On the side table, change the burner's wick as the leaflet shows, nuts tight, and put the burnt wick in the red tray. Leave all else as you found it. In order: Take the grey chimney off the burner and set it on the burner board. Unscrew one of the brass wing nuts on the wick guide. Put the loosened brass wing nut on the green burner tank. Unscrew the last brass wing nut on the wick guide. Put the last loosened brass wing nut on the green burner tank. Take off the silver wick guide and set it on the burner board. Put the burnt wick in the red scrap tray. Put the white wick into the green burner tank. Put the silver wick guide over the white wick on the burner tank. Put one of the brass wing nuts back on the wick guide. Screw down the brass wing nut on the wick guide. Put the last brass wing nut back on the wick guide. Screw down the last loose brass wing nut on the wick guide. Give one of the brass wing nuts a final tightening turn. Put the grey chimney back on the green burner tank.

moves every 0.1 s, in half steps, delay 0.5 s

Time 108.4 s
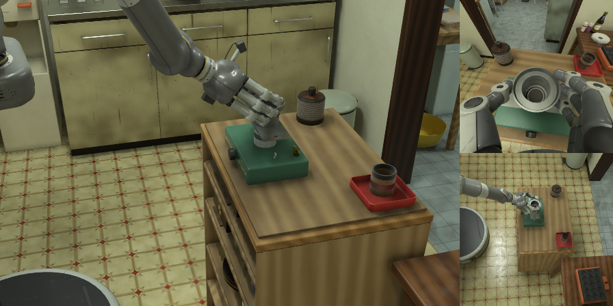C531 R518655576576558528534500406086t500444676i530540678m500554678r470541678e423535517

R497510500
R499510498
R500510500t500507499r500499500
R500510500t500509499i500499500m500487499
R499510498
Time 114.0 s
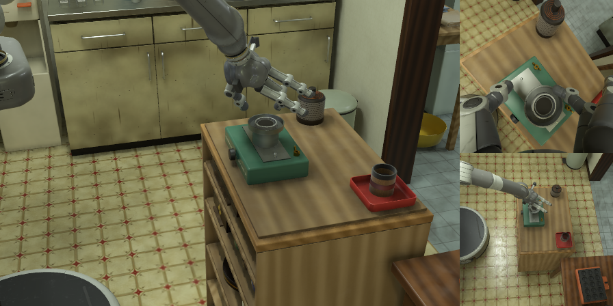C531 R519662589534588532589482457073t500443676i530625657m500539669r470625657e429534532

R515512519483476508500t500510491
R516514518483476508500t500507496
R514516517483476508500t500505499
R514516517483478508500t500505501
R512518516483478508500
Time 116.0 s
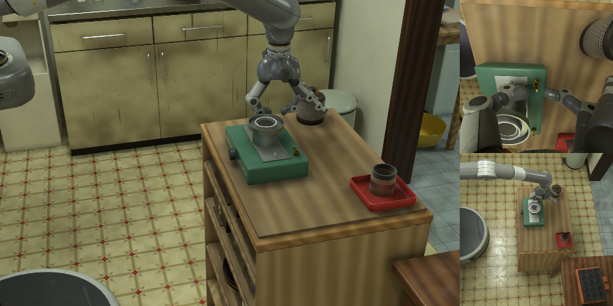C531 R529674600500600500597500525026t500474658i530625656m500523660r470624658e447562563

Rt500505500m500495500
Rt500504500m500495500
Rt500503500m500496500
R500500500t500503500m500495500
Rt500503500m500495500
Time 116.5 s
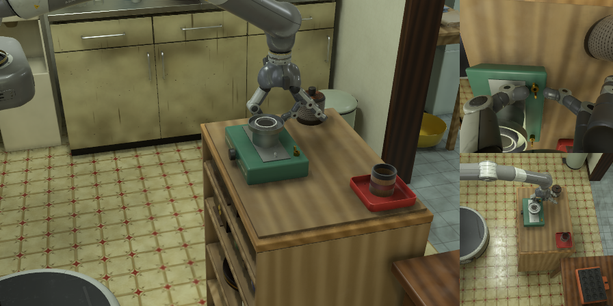C531 R529680601500600500597500525021t500477658i530625657m500521660r470623658e449567564

Rt500504500
Rt500504500m500495500
Rt500500499m500499500
Rt500501498i500498501m500496498r500499500
R500498500t500502498i500494505m500495497r500496504
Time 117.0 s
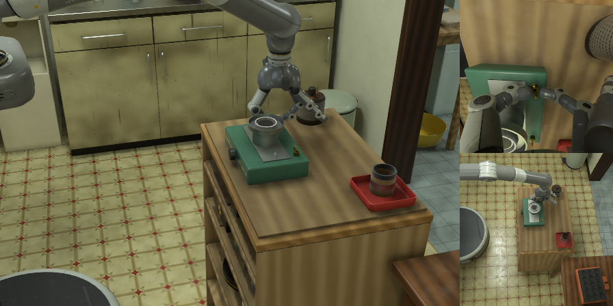C531 R529681601500600500597500525009t500481658i530625657m500514660r470623658e449567564

R497484500i500493506r500493506
R490470497500498500500t500504498i500492506m500495497r500494505
R474468492500494500500i500492506r500494505e486456478
R457472488500492500500i500492506r500495504e483446468
R449482487500492500500i500492505
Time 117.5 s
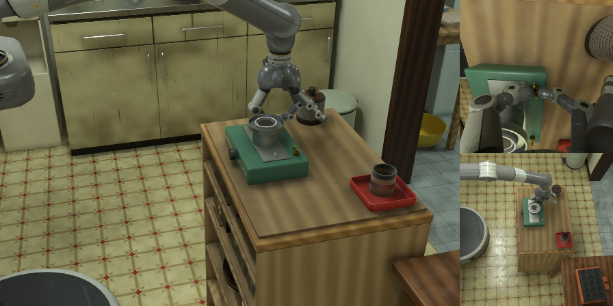C531 R529680601500600500597500525007t500482658i530622659m500512660r470620661e449567564

R452494487500492500500i500492505
R463506491i500493504
R478512494500496503500i500493504r500499500
hold
R497504500
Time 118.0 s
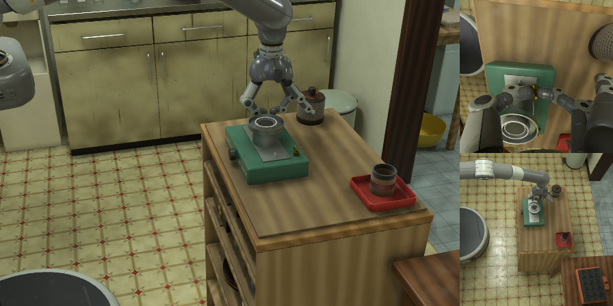C531 R521673598501600500595499530007t500482658i530611668m500512660r470612667e445555559

hold
hold
hold
hold
R498502501
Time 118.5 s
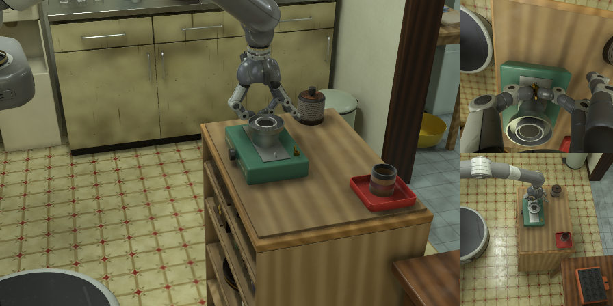C531 R515675597500600500594500534007t500482658i530601673m500512660r470606672e443552557

hold
R500504500502500499500
R500508500
R499510498t500503499m500496498r500505497
R500512500t500501499m500499499r500502499
R500512500t500499500m500501500r500500501
R500508500t500497500m500502500r500498501
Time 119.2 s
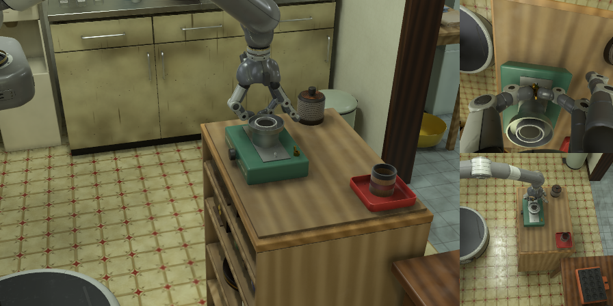C531 R515676597500600500594500534007t500482658i530601673m500512660r470605672e443552557

Rt500494500i500503498m500507500r500501499
Rt500492500i500511493m500511500r500510493
Rt500494500i500516490m500509500r500514490
Ri500515490r500513490
Rt500499500i500512491r500511491
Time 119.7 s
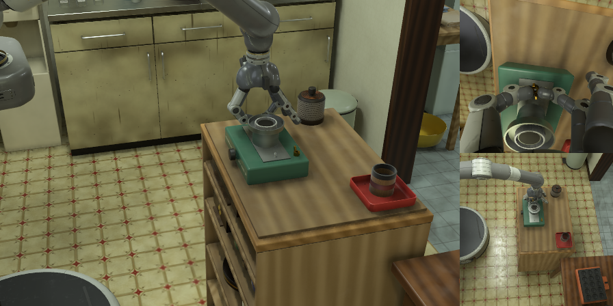C531 R515679597500600500594500534007t500482658i530601673m500513660r470605672e444553557

Ri500508493r500507494
Ri500506495r500505496
R500498500
R500482500r500501499
R500466500499502498500t500496500m500504500
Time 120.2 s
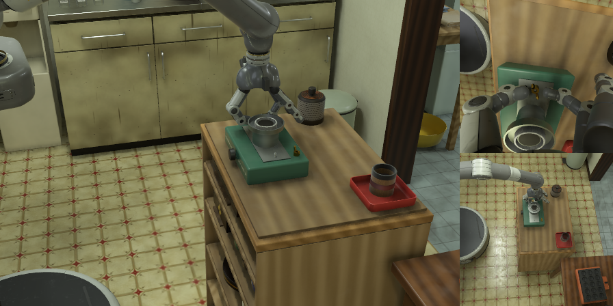C531 R515679597500600500594500534025t500474658i530615664m500523660r470617664e444553557

R503462500497512500500t500488501m500513502
R509470498496524498500t500486508m500520515r500503497
R516476498496530498500t500479518m500517516
R518480496496532498500
R522484496496532498500m500506506
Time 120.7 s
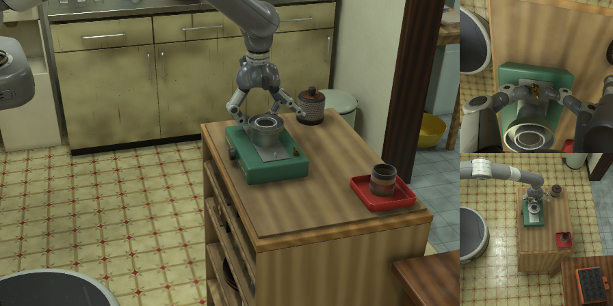C531 R515676597500600500594500533026t500474658i530624657m500523660r470624658e443551557

R522488496494532499500
R519496498496526498500t500499500
R512504499496520498500t500501499
Rt500501499
R502502499499502498500
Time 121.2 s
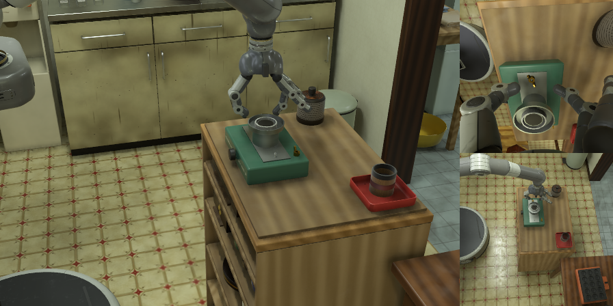C531 R519669597502600497600498509070t500452674i530624657m500545676r470622659e442549561

hold
R500498500
hold
hold
R502514496
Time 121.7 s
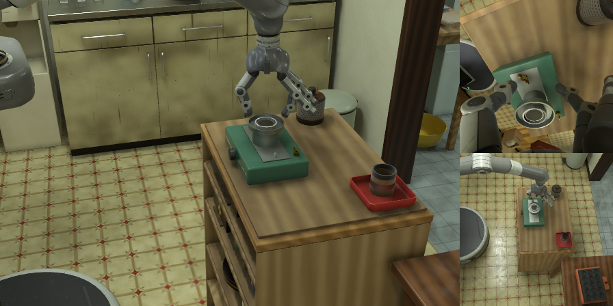C531 R522668596502600493600498491075t500450676i530624657m500548678r470622659e442551564

R502526493501500502500
R502526493e510520490
R502520499
R497514500
R500508503
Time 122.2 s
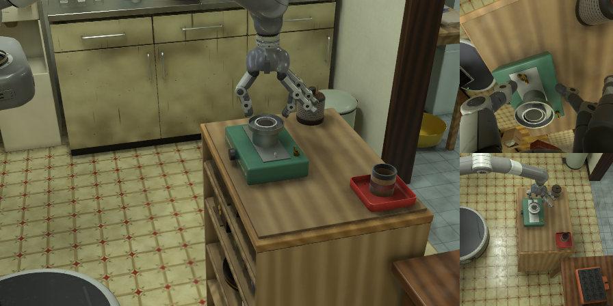C531 R522668596502600493600497491075t500450676i530624657m500548678r470622659e442551564

R500502510
R501500517
R504500522
R511500524
R518500519
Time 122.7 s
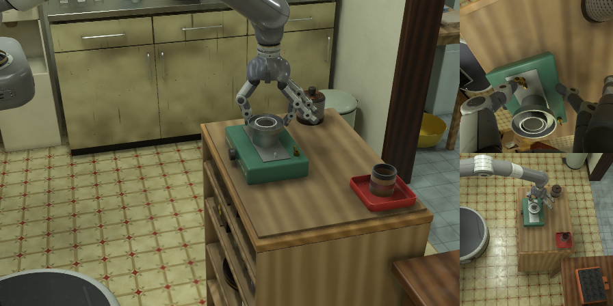C531 R523674595502600494600498491075t500450676i530624657m500548678r470622659e444555563

R521500511
R525500506t500502500
R526500500t500503500
R525500493
R520502487t500504500
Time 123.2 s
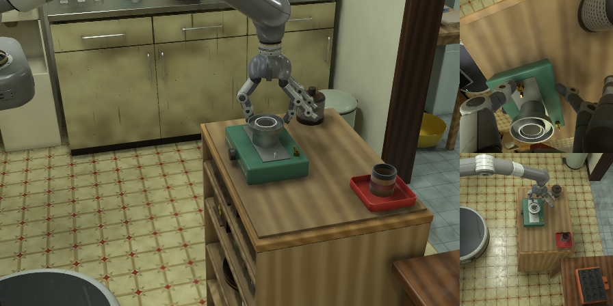C531 R525675600501600493600498491077t500448676i530624657m500548678r470622659e445558567

R513500490
R505498496
R498482501
R493466498
R474470470
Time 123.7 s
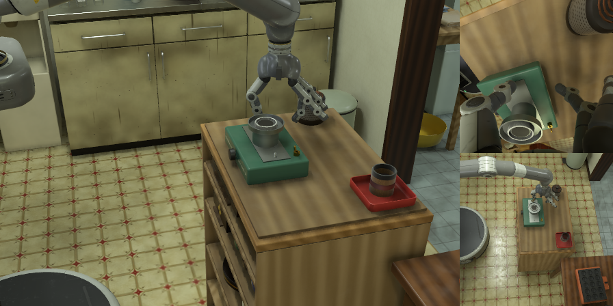C531 R530675600501600493600498491077t500448676i530624657m500548678r470622659e447563569

R459488444t500499500
R470512455
R488528484
R497530502t500499500
R501516504
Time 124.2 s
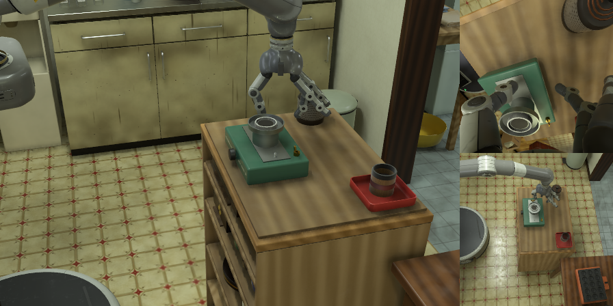C531 R530670599502600493600498491074t500451676i530624657m500548678r470622659e446561568

R493504508
R485502517e498494501
R487502525e498496504
R491500527t500499500
R499500528
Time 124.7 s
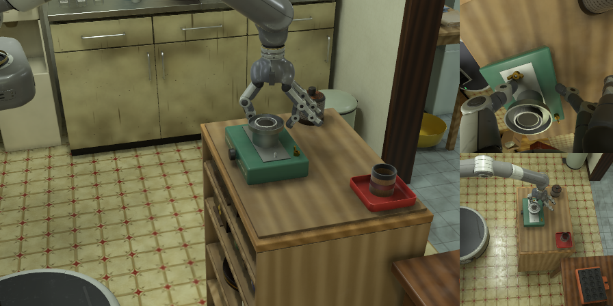C531 R525674591502600494600498491074t500451676i530624657m500548678r470622659e445556563

R507500528t500499500
R516500523
R521500517
R525500509
R528500503t500502500
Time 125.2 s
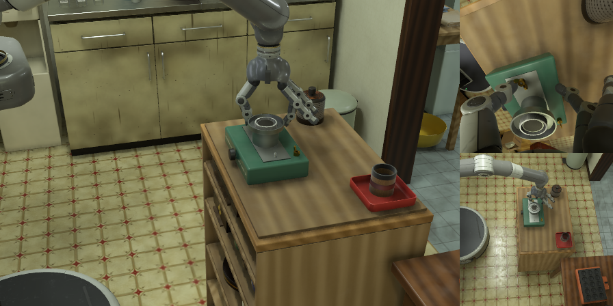C531 R523675596502600493600498491075t500450676i530624657m500548678r470622659e444555564

R528500493
R523500487t500503500
R514500489
R505498496t500504500
R498482501
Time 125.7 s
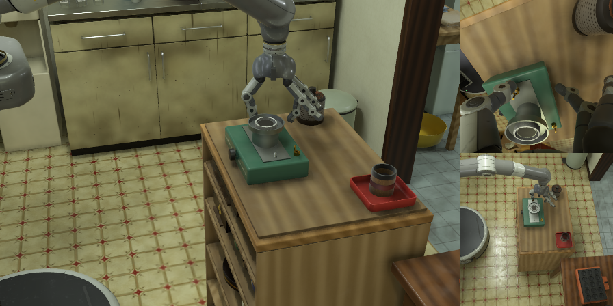C531 R528675601501600494600498491077t500448676i530624657m500548678r470622659e446562569

R493466498
R475472468
R459488444t500499500
R468510456
R489526486
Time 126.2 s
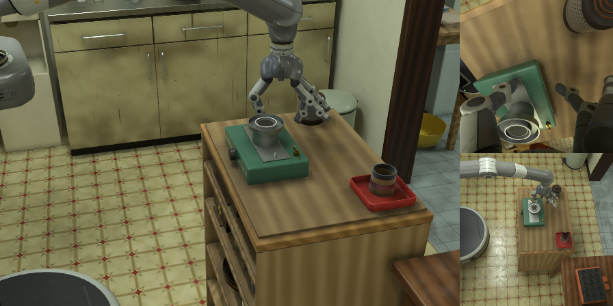C531 R531674600501600493600498491076t500449676i530624657m500548678r470622659e447564569

R498530501
R500518503
R492506509
R486502518
R487500525
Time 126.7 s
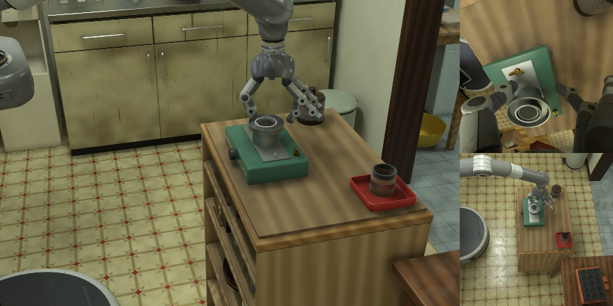C531 R525672591502600494600498491074t500450676i530624657m500548678r470622659e444554562

R491500527e501502507
R499500528t500499500
R508500527
R516500523
R521500517
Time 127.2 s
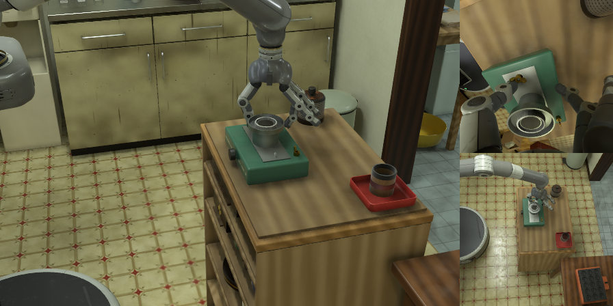C531 R523675594502600493600498491074t500451676i530624657m500548678r470622659e444555564

R525498509
R528500503
R528500496t500503500
R523502487
R514500489
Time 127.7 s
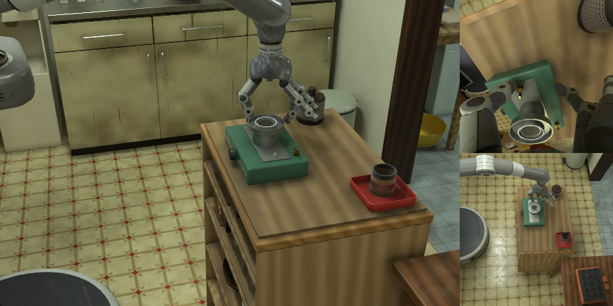C531 R525675600501600493600498491077t500448676i530624657m500548678r470622659e446559567

R504498495t500504500
R498482501t500503499
R493466498t500503499
R475470468
R459488444t500499500
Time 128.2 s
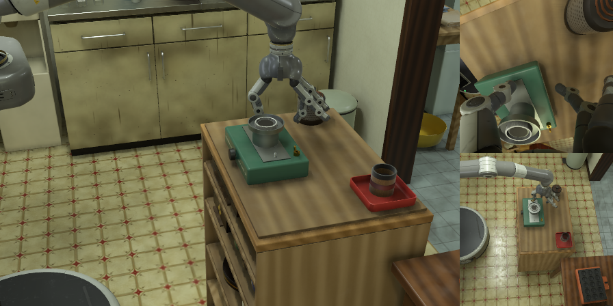C531 R531675600501600493600498491076t500448676i530624657m500548678r470622659e447565569

R468512456
R488528484
R498528501
R501516502
R500506500
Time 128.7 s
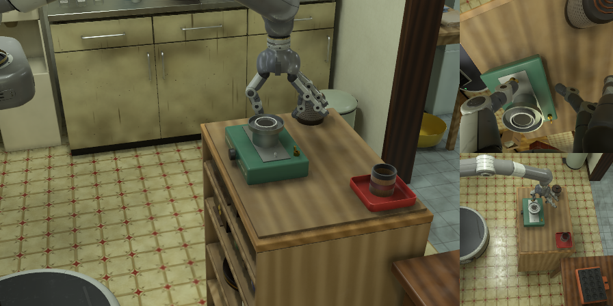C531 R526670593502600493600497491073t500452675i530624657m500548678r470622659e444555564

hold
Rt500499500
hold
R498500501
R492500509
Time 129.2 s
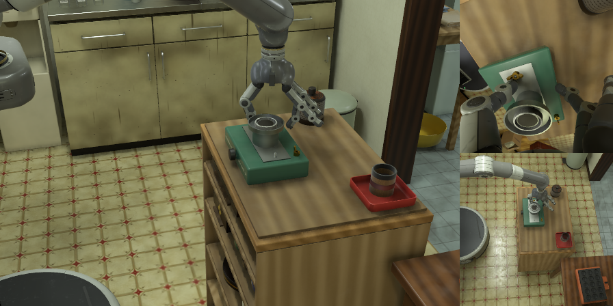C531 R525675591502600494600498491074t500451675i530624657m500548678r470622659e445556563

R486500518
R486500524
R491500527
R499500528e502508509
R507498528t500499501
R516498523
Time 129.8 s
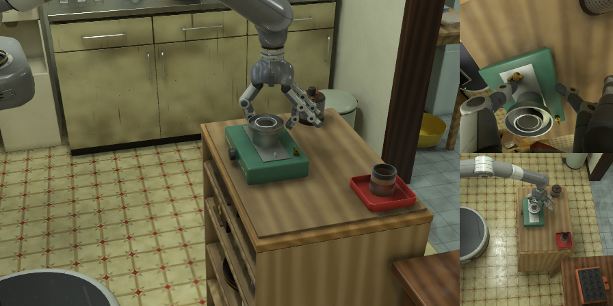C531 R524675592502600493600498491074t500451675i530624657m500548678r470622659e445556563

R522500518
R527500509
R527502502t500503500
R528500493
R523500487t500504500
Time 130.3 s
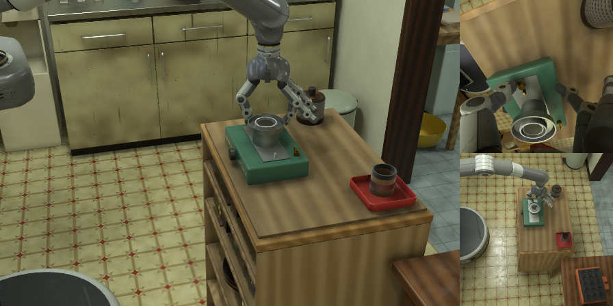C531 R523675599501600494600498491077t500448676i530624657m500548678r470622659e445558567

R514500489t500505500
R504498495t500505499
R498482501
R493468498
R474472470t500501500
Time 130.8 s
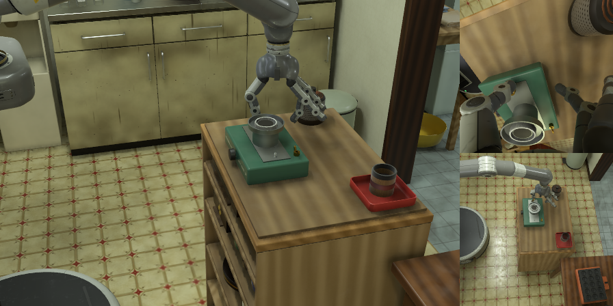C531 R529675601501600493600498491078t500447676i530624657m500548678r470622659e447563569

R459488444t500498500
R470510455
R489526486
R500528503
R500518503
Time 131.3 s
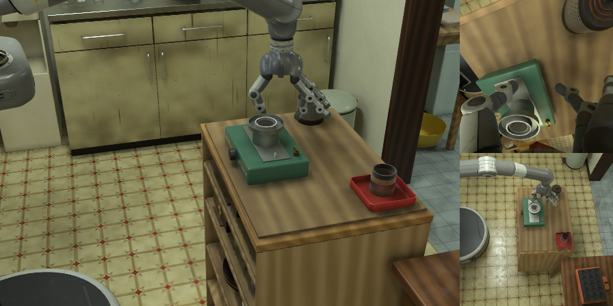C531 R531671599502600493600498491073t500452676i530624657m500548678r470622659e446562568

R491506507
R485502517
R487500525
R492500529
R501500530
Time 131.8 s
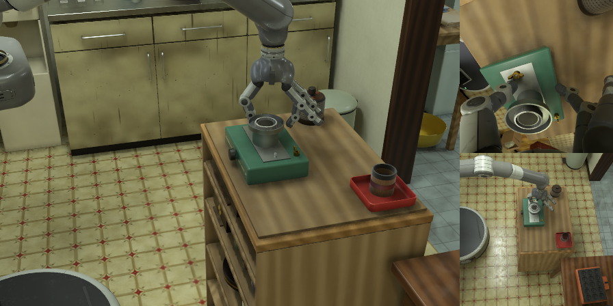C531 R525674592502600494600498491074t500450676i530624657m500548678r470622659e445555562

R507500528
R516500523t500500501
R521500517e507524509
R526500510e509528505
R527500502
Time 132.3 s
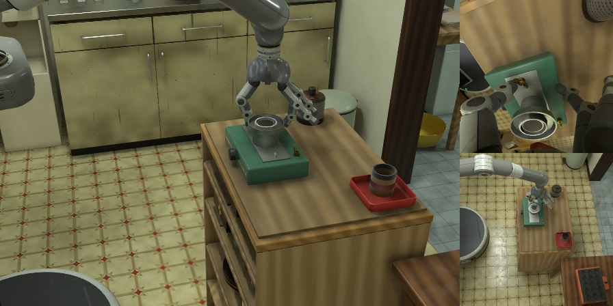C531 R523675596502600493600498491075t500450676i530624657m500548678r470622659e444556566

R528500493t500503500
R523500487t500504500
R515500491t500504499
R505498496t500504499
R498482501t500504499
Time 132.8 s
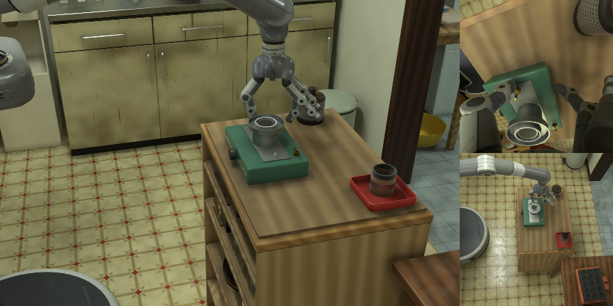C531 R527675601501600493600498491078t500447676i530624657m500548678r470622659e447562569

R493466498
R473472468t500501500
R459488444t500499500
R470510455t500498500
R489526486
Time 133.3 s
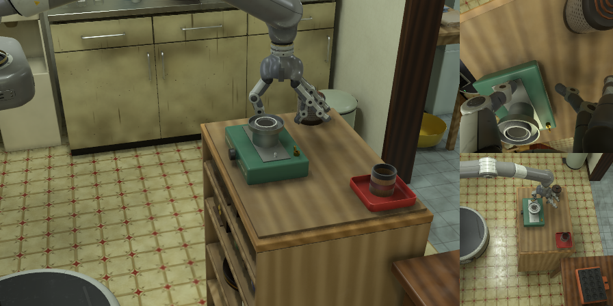C531 R531675600501600493600498491075t500450676i530624657m500548678r470622659e447564569

R498530501
R500518503
R491506507
R486502518
R487500525
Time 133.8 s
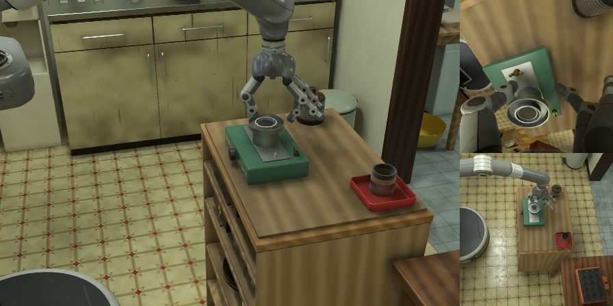C531 R525672591502600494600497491074t500451675i530624657m500548678r470622659e444555562

R492500529
R499500528t500499501
R507500528
R514500525
R521500517
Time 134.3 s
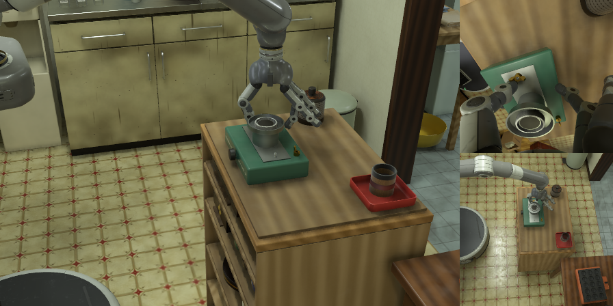C531 R523675594502600493600498491074t500451675i530624657m500548678r470622659e444555564

R526498510
R527500502t500503500
R528500493
R523502487t500504500
R515500491t500504499
